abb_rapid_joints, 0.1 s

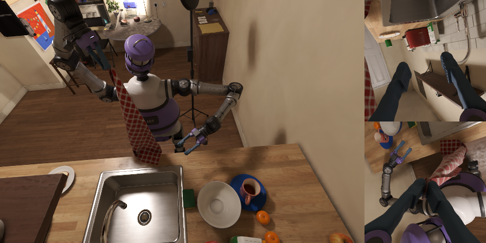R joints 165 12 -103 52 -27 110 93, 311 -59 648, 23 33 -91, -52 -75 -41, 1. L joints 65 82 -65 122 133 -29 -48, 472 226 220, 48 -82 -30, 86 50 0, 50. Torso joints 263. Camera 925 241 1004, -63 -1 -78, 6 100 -6
T_ROB_R: MoveAbsJ [164.6,12.1,-103.2,51.6,-26.6,109.9,92.7], vmax, fine, tool0;
T_ROB_R: g_MoveTo 1.2;
T_ROB_L: MoveAbsJ [65.5,82.0,-65.0,121.8,132.6,-28.8,-47.6], vmax, fine, tool0;
T_ROB_L: g_MoveTo 49.9;
Set_torso [263.4];

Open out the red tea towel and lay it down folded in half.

T_ROB_R: MoveAbsJ [164.6,12.1,-103.2,51.5,-26.6,110.0,92.7], vmax, fine, tool0;
T_ROB_R: g_MoveTo 0.0;
